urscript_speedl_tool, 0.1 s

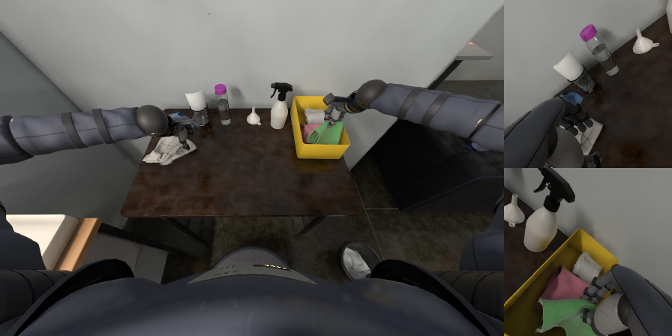R 308 471 514, 1 100 -1, 0 1 100, 4, tips 11 39 123, 21 57 125, 4 60 125, -13 54 122, -28 54 109. L -240 479 425, 0 100 0, 9 0 -100, 40, tips 15 -19 124, 21 -74 125, 4 -74 125, -13 -75 122, -27 -76 110. Base. Head 0 57. Camera 1302, 0 84 54, 100 0 0

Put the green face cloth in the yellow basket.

speedl(in_tool([0.000, 0.049, 0.030, 0.09, 0.00, 0.08]), a=5) # right
rq_move(255) # right
set_thumb([0.000, 0.000, 0.000]) # right
set_index([0.000, 0.000, 0.000]) # right
set_middle([0.000, 0.000, 0.000]) # right
set_ring([0.000, 0.000, 0.000]) # right
set_little([0.000, 0.000, 0.000]) # right
speedl(in_tool([0.000, 0.000, 0.000, 0.00, 0.00, 0.00]), a=5) # left
rq_move(149) # left
set_thumb([0.000, 0.000, 0.000]) # left
set_index([0.000, 0.000, 0.000]) # left
set_middle([0.000, 0.000, 0.000]) # left
set_ring([0.000, 0.000, 0.000]) # left
set_little([0.000, 0.000, 0.000]) # left
set_base([0.000, 0.000, 0.00])
set_head([0.00, 0.00])
